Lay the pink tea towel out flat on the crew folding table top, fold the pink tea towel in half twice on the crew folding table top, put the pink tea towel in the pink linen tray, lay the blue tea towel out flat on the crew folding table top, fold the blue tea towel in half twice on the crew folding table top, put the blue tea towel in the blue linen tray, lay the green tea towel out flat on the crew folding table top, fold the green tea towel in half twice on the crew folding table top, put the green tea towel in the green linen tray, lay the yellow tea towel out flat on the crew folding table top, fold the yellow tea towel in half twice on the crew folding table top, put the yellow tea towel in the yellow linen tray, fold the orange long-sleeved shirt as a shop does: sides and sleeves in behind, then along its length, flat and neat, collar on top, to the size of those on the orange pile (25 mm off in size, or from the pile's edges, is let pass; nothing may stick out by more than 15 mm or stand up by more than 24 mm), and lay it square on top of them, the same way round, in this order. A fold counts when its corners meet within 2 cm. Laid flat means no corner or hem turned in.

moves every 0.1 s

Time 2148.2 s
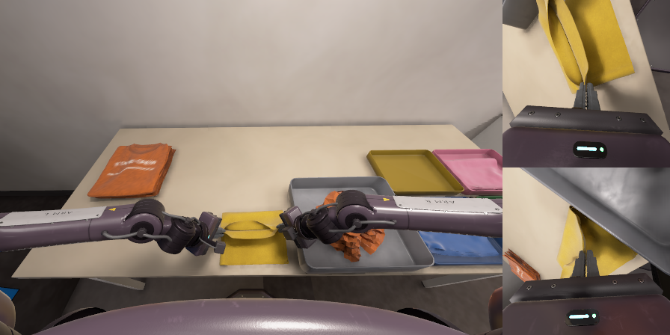C550 R523652311465589530551545427003e615560279 L474651308532588534456546423002e376565274 E500550

R499513486500494489500 L499516486498506510500
R499513487500494490500 L499515487499506510500
R499512487499495491500 L498513487499505509500
R499509490499497493500 L498510490499503506500
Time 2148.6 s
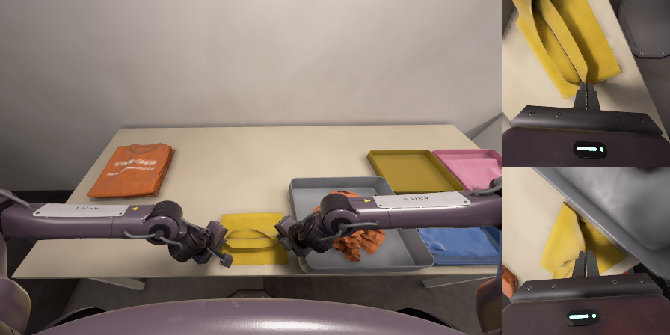C550 R523657306476593527563537432003e608563287 L474657302521593530444537426002e383569283 E500550

R499506494500498496500 L498508494499502504500
R499503497500499498500 L497505496
hold
hold
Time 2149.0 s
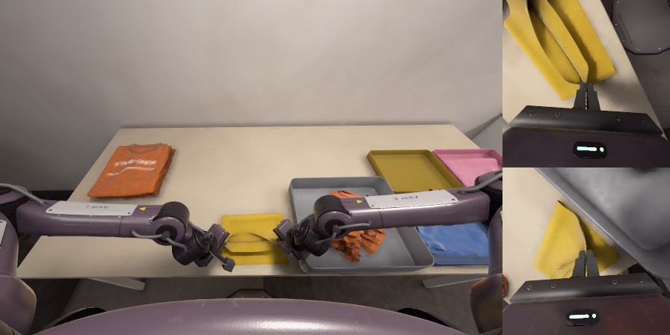C550 R524659304479594527565534433003e606564289 L474658301518594529441534427002e385570285 E500550

hold
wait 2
L498503500
L498504500
L498503499
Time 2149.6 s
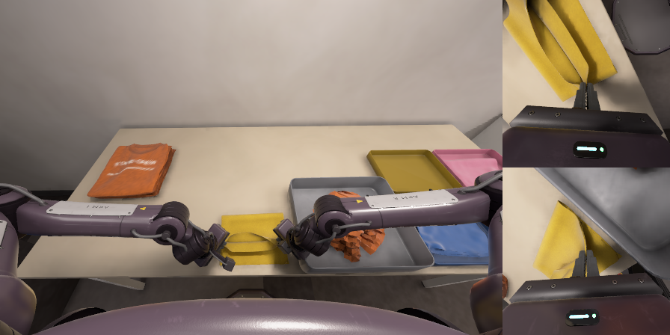C550 R523659304479594527565534433003e606564289 L474659301518594529441534427002e385570285 E500550

hold
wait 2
R499501499 L498503499
R499501498 L497503498501501500500
R499502496502499499500 L497504497502501501500
